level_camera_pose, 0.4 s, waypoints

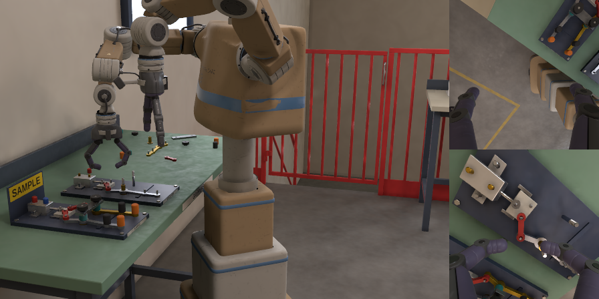R -360 528 1643, -1 100 0, 95 1 32, 41, tips 0 -30 130, 0 28 131. L -168 321 1275, 0 100 0, -34 0 94, 126, tips 0 75 146, 0 -74 147. Base. Camera 1472, 0 27 96, 100 0 0
R410632661499600500595501532041t500500500i500500500 L458580569500600500466500594126t500500500i500500500 B500500500

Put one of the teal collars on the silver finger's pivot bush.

R410632660499600500595501532041i500501500 L458580568500600500466500594126 B478477517
